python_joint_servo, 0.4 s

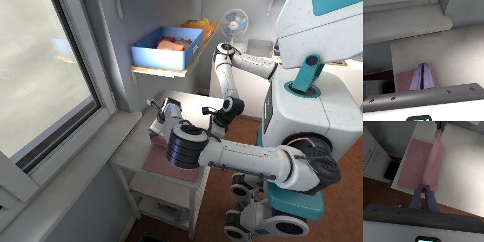R joints 103 7 -102 122 -110 82 107, 371 32 909, 43 7 -90, 18 -98 1, 12. L joints 106 18 -116 88 -103 52 75, 614 41 911, 50 -14 -86, -9 -99 11, 5. Torso joints 332. Base. Camera 254 578 1545, 27 -70 -66, -94 -34 -2
right.servo_j([1.795, 0.129, -1.783, 2.129, -1.916, 1.424, 1.869])
right.gripper.move(0.012)
left.servo_j([1.846, 0.321, -2.028, 1.541, -1.795, 0.907, 1.305])
left.gripper.move(0.005)
torso.move(0.332)
base.move(0.000, 0.000, 0.000)

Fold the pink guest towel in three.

right.servo_j([1.757, 0.043, -1.796, 2.057, -1.954, 1.407, 1.868])
right.gripper.move(0.006)
left.servo_j([1.817, 0.445, -2.039, 1.607, -1.834, 0.837, 1.321])
left.gripper.move(0.000)
